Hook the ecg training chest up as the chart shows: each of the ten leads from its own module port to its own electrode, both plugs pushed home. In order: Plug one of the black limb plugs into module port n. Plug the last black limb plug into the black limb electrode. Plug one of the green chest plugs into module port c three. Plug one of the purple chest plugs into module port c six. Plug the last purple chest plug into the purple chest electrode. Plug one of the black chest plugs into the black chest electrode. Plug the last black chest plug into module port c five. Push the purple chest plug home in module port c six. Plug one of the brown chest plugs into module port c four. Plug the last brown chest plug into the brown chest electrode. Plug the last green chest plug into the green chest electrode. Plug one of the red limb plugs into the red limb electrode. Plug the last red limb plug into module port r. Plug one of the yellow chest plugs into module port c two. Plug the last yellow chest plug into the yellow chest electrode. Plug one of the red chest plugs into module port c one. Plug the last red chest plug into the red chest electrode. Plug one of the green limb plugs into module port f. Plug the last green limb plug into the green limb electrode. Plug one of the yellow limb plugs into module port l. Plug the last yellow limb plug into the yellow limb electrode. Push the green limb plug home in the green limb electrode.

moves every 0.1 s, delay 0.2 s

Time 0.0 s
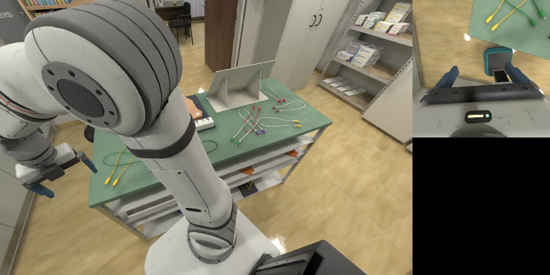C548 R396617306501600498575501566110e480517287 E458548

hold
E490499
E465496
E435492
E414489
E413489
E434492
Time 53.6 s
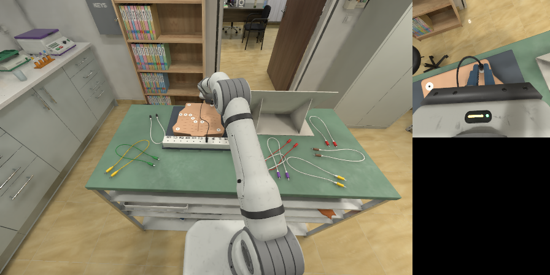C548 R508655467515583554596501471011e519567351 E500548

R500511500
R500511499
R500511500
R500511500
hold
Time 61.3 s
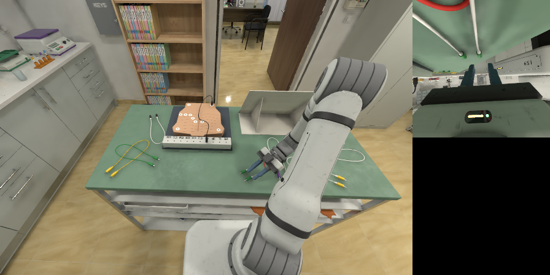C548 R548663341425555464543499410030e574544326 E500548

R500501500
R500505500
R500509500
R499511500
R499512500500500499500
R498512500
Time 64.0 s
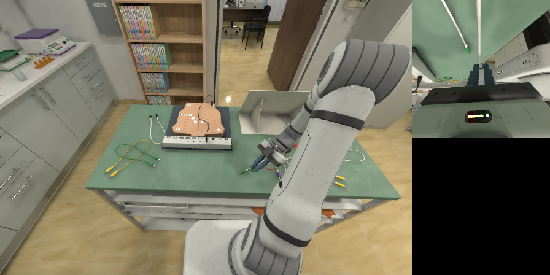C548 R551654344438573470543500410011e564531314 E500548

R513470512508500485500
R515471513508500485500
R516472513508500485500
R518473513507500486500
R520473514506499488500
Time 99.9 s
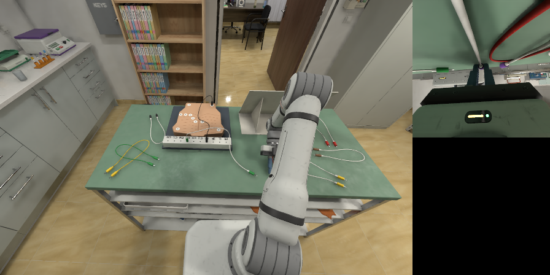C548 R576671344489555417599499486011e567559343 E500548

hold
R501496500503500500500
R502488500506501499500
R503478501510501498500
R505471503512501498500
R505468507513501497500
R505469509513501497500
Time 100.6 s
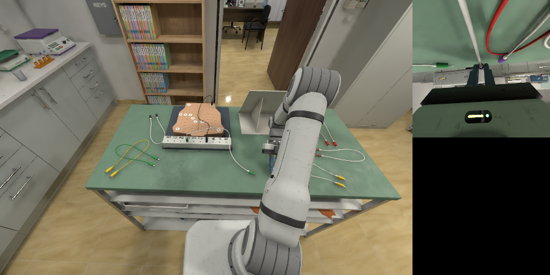C548 R576666344489562422599499485012e566552338 E500548

R504470511514501497500
R504471512514502498500
R504471512514502498500
R505472513515502497500
R505471514515501497500
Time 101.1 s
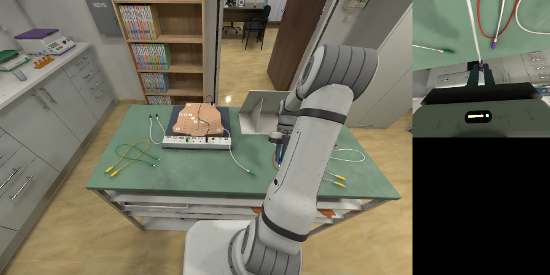C548 R579651349491579439598498483011e561536322 E500548

R504471515515501497500
R505469515515501497500
R505468514514502497500
R505468514513502497500
R506469514512501498500
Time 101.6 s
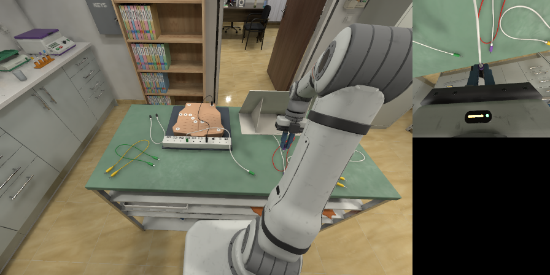C548 R581636357494593463598498479011e556525306 E500548

R507470514511501498500
R507470514510501498500
R507469514509501498500
R507468513509501498500
R505469511508501498500
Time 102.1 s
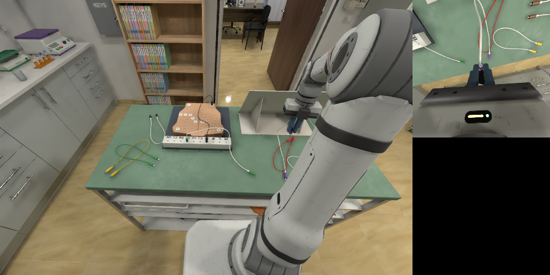C548 R585617366498599487597499476011e552520294 E500548

R504469509507500499500
R504469508505500499500
R505468507504500499500
R504467505503500499500
R503465503
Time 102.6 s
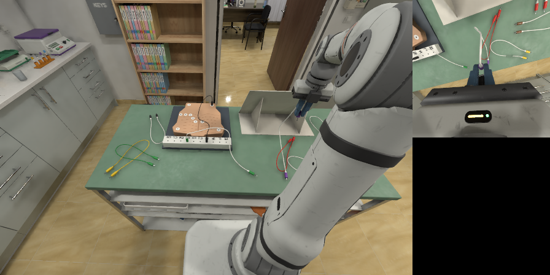C548 R588600372501600500597499475011e549518288 E500548

R502465501
R502467500
R502468499
R503468499
R503471500
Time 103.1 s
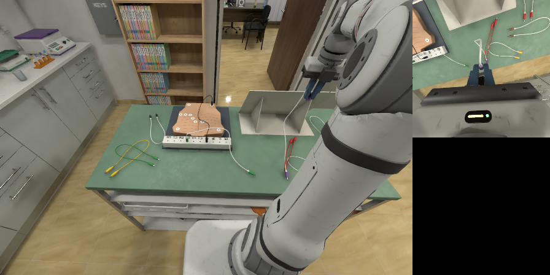C548 R589582373502600503597499475011e549517286 E500548

R502475500
R501481500
R500487500
R500493500
hold
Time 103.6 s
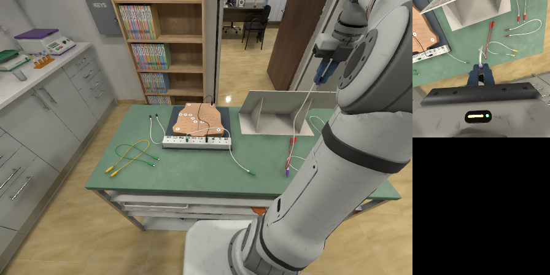C548 R591567373502600503597499475011e549517286 E500548

hold
hold
hold
hold
hold
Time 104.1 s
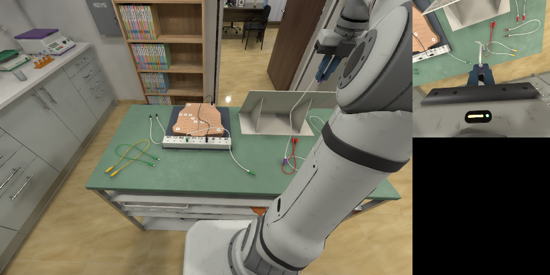C548 R591566373502600503597499475011e549517286 E500548

hold
hold
hold
hold
hold
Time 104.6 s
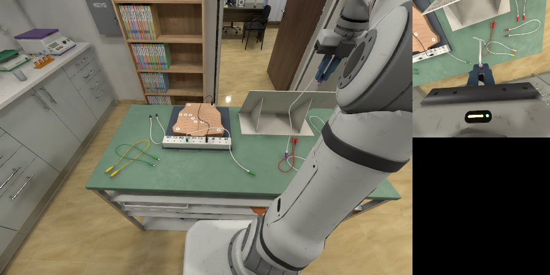C548 R591566373502600503597499475011e549517286 E500548

R499492500
R497482499
R493471498501501500500
R489466497
R480469495
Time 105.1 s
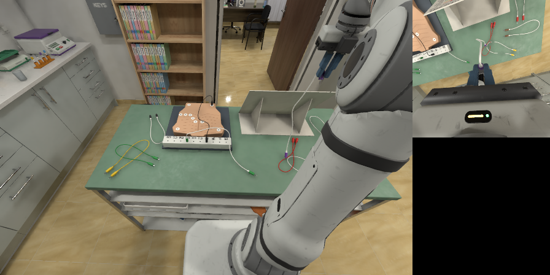C548 R590562373502600503597499475011e549517287 E500548

R472477493501501500500
R466487492501502500500
R463494491501502500500
R461498491501501500500
R460499490502501499500
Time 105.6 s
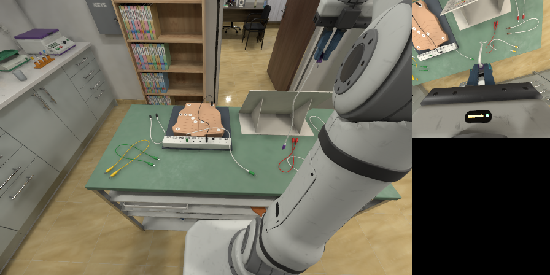C548 R578548370503600505596499473011e545516282 E500548

R460500489502502499500
R461500490
R462500491501501500500
R463500491501502500500
R463500490502502500500
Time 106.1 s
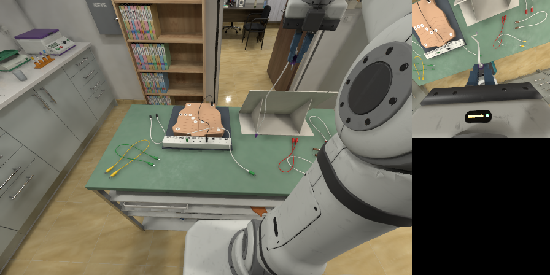C548 R557548365505600508595498470011e539514270 E500548

R463500491502502500500
R462500491
R462500490501501500500
R463501490501502500500
R464501492502502500500
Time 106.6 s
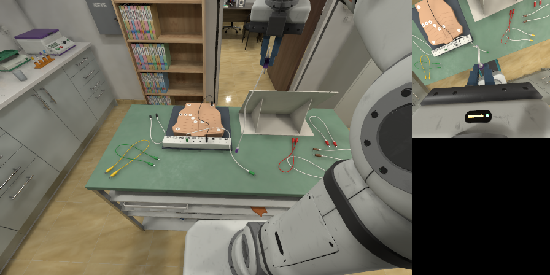C548 R537548360506599510594498467011e538514262 E500548

R465507494
R466515496501501500500
R469523498
R473529501
R478533504501501500500
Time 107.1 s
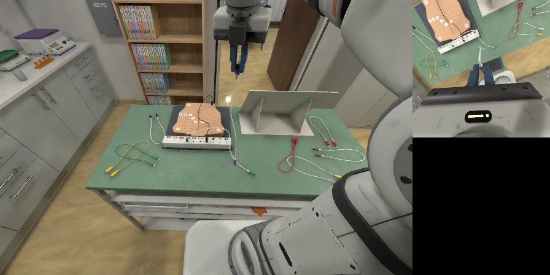C548 R517552356508599513593497464011e539514259 E500548

R481533507502502499500
R481532508503503499500
R479531509504504499500
R478530511504505498500
R477529513505505497500
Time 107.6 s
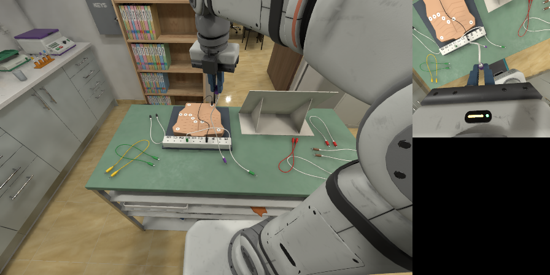C548 R505569359509598515592497461011e538514262 E500548

R476529514506506497500
R476529512506506498500
R475528511506506498500
R475528510506507497500
R477529511506507497500
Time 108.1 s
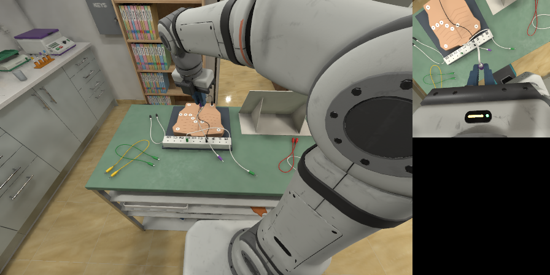C548 R493585366517596522587496451011e533514272 E500548

R479529511506506497500
R479529511505505498500
R476528511505505498500
R476528512505505498500
R477529512504504498500
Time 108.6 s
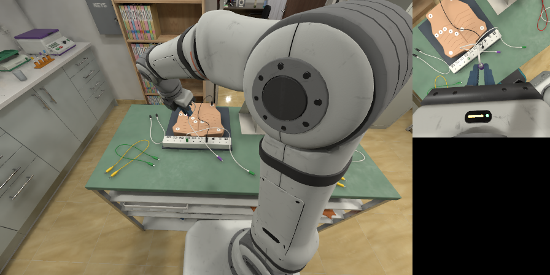C548 R481600372525592530581497441011e522517283 E500548

R478530511504504498500
R477530512504504498500
R476530513503504499500
R478529514503503499500
R480529513504503498500
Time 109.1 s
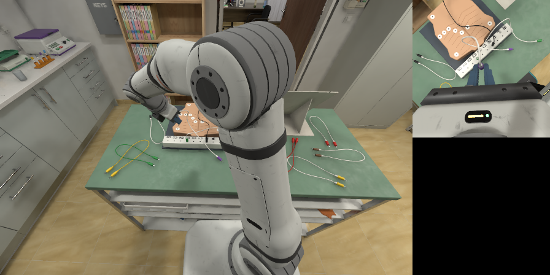C548 R468616379532588534575499434011e508524295 E500548

R480530511504504498500
R479530511503504499500
R479530512503503499500
R480531512503502499500
R482532512502502499500
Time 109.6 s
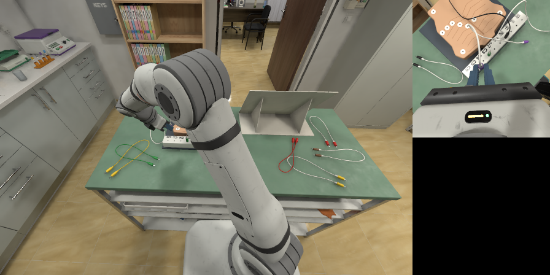C548 R457632386537585537570501428011e493535306 E500548

R487529510
R491525508501500500500
R495518504
R498513502
R499507500
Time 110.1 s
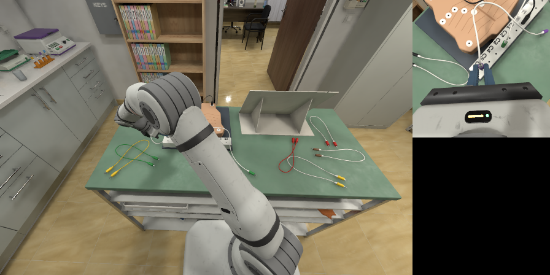C548 R449647391540584538568501426011e483547314 E500548

R500503500
hold
hold
hold
hold
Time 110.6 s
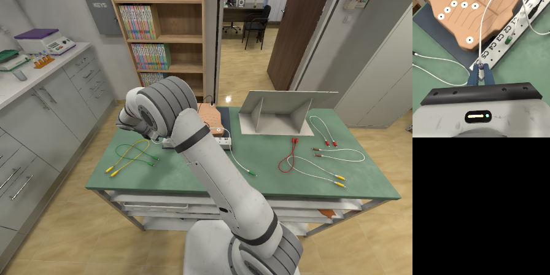C548 R448652392539583539568502427011e481549315 E500548

hold
hold
hold
hold
R502501497
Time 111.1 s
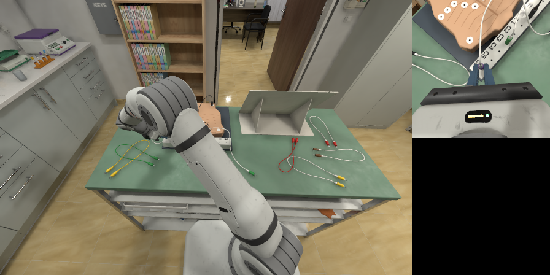C548 R448652392539583539568502427011e481549315 E500548

R503503494
R502504496
R501504499
R500505500
R500504500
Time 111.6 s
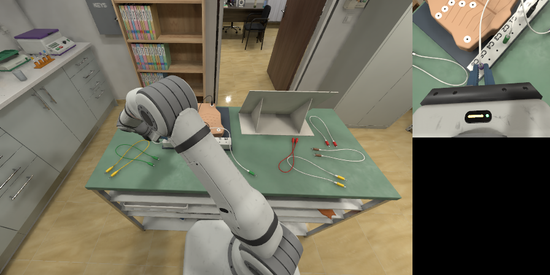C548 R449653391539583539568502426011e481549315 E500548

R500503500
R501503500
R501503500
R500504499
hold
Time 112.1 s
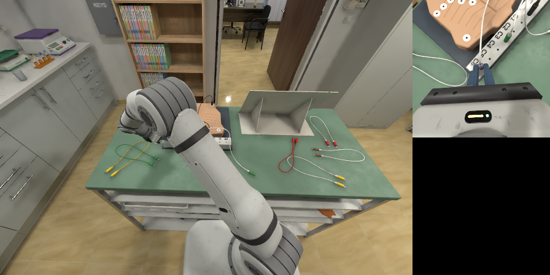C548 R449655391539583539568502427011e481550315 E500548

hold
hold
hold
R501502499
R501504499
R501505499
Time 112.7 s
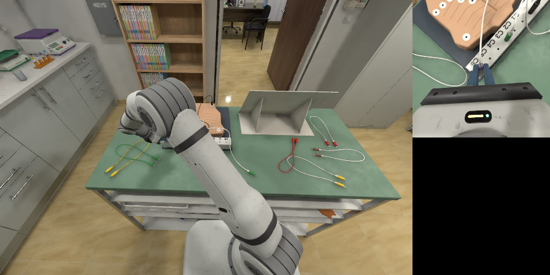C548 R449656391539583539568502427011e480550316 E500548

R500506500
R500507500
R501509500
R501510500
R501509500
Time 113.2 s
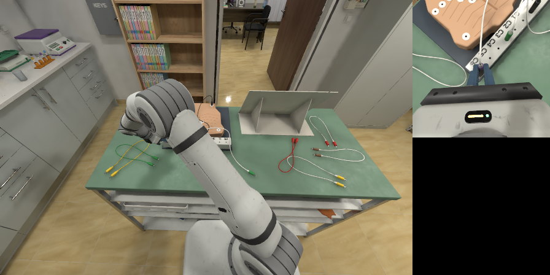C548 R449657391540583539568502427011e479551316 E500548

R501509500
R501510500
hold
hold
hold
R501507499
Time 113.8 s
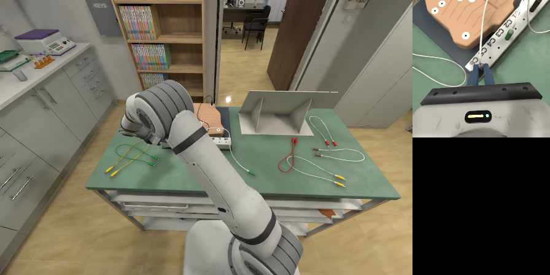C548 R448658391540582540568503427011e479552317 E500548

R501504499
R501501500
R501499500
R501498500
hold
hold
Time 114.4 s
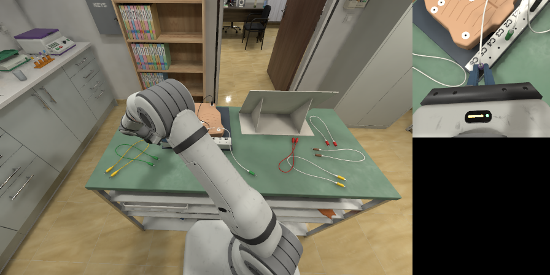C548 R449658391539583539568502427011e480551316 E500548

R501498500500500500515
hold
hold
hold
hold
hold
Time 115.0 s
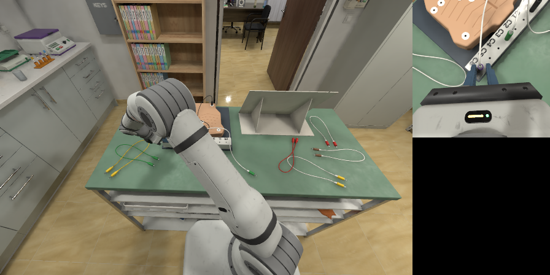C548 R449657391539583539568502427026e480551316 E500548

R498497498
R496491495
R493485493
R491482491
R492484492
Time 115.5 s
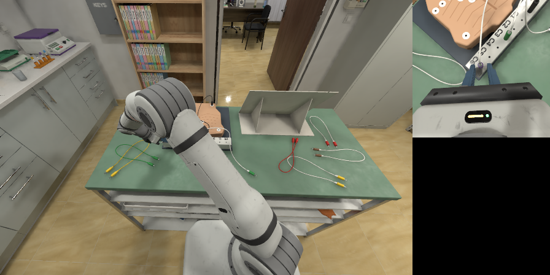C548 R448655390539583539568502427026e480550315 E500548

R494488493
R496493496
R498497498
hold
hold
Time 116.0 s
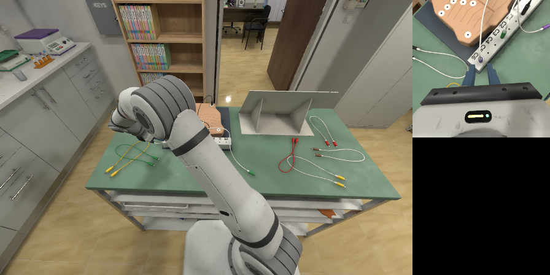C548 R444649386539583539568502427026e480547312 E500548

R501495496499497500504
R502490492497493500500
R503484487495489499500
R504480483494485499500
R505479481494484499500
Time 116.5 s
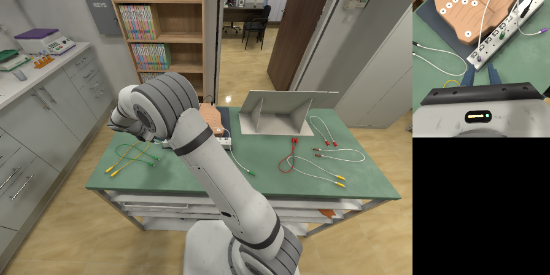C548 R445647384537584539571501430030e482544310 E500548

R508481480494484500500
R511485482493484499500
R515489485493484499500
R521494488493484499500
R525499490494484499500
